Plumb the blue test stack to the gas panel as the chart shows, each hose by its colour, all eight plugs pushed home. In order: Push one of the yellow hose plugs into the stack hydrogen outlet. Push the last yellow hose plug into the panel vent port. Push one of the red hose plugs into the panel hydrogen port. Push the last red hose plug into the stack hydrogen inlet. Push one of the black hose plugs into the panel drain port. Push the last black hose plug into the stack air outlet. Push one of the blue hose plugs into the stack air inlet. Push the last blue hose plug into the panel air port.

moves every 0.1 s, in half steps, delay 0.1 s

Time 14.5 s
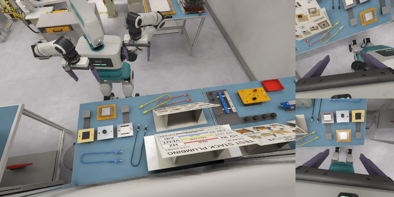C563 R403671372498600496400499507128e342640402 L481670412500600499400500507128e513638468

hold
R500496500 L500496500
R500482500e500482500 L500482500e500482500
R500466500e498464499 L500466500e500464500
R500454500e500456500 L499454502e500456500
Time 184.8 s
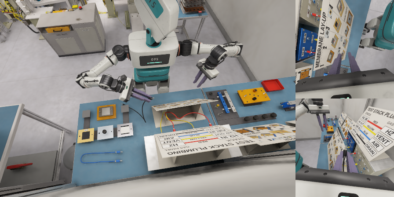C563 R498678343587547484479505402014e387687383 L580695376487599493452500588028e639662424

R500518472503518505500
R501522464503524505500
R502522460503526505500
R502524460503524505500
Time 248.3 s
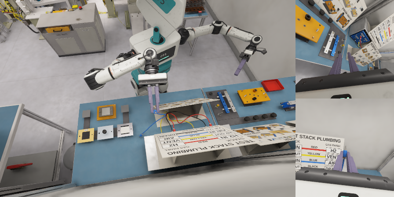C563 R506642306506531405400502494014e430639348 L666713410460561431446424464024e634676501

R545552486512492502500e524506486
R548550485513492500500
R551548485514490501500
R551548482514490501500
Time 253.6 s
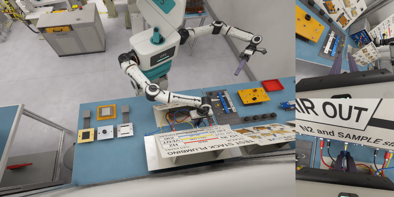C563 R582734318507598480401505486014e503670349 L666713410460561431446424464024e634676501

R500500500
hold
R500500497
R501500493
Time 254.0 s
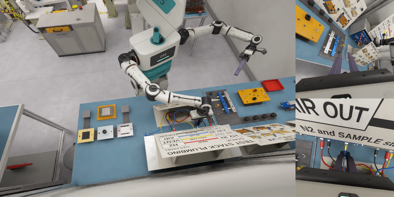C563 R582734318507598480401505486014e503670349 L666713410460561431446424464024e634676501

R502500491
R502500491
R500500490
R501500486
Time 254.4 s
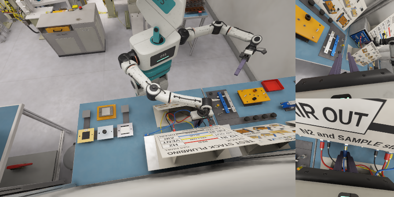C563 R582734317507598481401504486014e504671349 L666713410460560431446424464024e634676501

R502502481
R501502498498500499500
hold
hold
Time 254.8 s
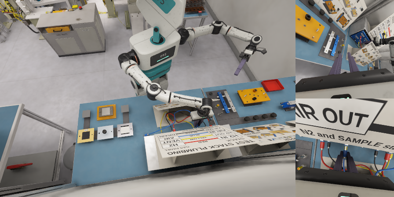C563 R583734317507598481401505486014e504671350 L666713410460561431446424464024e634676501

hold
hold
hold
R498500499497502500500
hold
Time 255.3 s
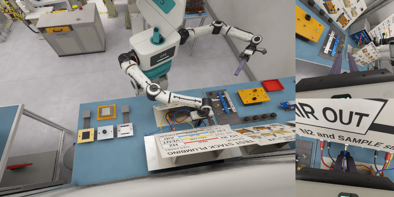C563 R583734317508598481401505486014e504671349 L666713410460561431446424464024e634676501

R497500503
R497498503
R499496502
hold
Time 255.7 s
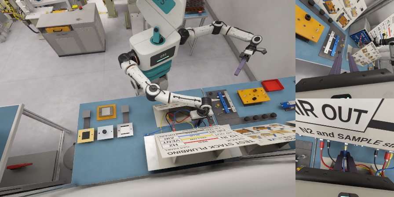C563 R582734317507598480401505486014e503671349 L666713410460561431446424464024e634676501

R500498500
R500498497
R501498493
R502500491
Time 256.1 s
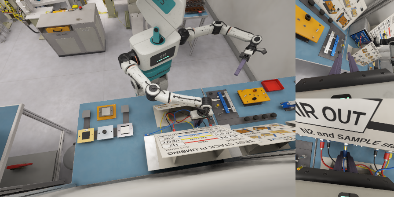C563 R582733317507598480401505486014e503671349 L666713410460561431446424464024e634676501

R502500491
R500500490
R500500490
R502500488
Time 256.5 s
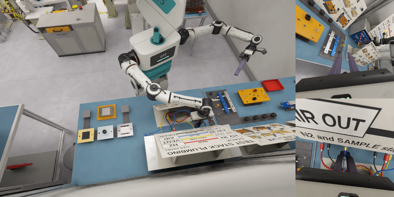C563 R582733316507598481401505486014e504671350 L666713410460561431446424464024e634676501

R500500487
hold
hold
hold
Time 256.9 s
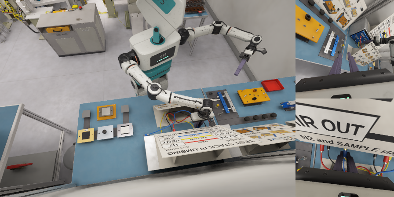C563 R583733314507598481401505486014e505671350 L666713410460561431446424464024e634676501

R499500492
R500500487
R502500481
R502500478497500500500
R502500476
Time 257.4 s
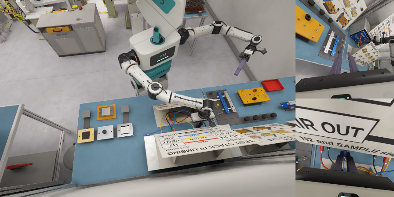C563 R583733314507598482401504486014e507671352 L666713410460560431446424464024e634676501

R502500476
R502500476
R502500476
R503500474
